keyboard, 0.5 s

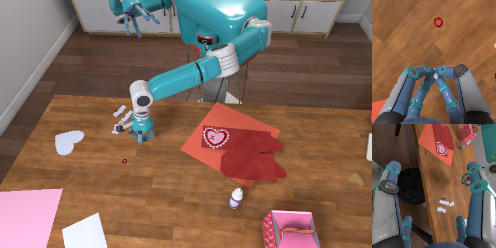R -196 537 933, 47 62 -63, -78 -4 -62, 126, tips 0 -73 123, 72 0 123, 0 72 123, -72 0 123. L -185 739 499, -14 98 -14, -99 -13 7, 4, tips 0 12 121, 7 0 121, 0 -6 120, -9 0 121. Camera 811, -2 79 61, 100 3 0

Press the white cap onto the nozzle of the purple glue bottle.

L> d94 r38 s63 q12 x4
